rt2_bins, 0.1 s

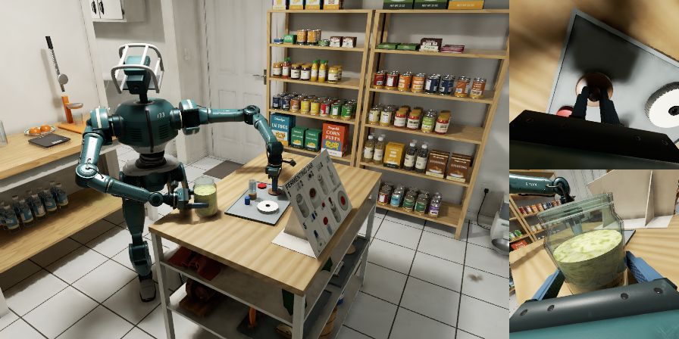R 469 168 65, 17 98 -11, 98 -17 -2, 104. L 445 524 35, 0 1 -100, 81 -59 0, 21. Base. Camera 1824 -136 840, -84 34 -42, 38 93 -1

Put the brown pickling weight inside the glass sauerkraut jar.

0 128 128 128 128 128 128 38 128 128 137 128 128 128 255 128 128 128
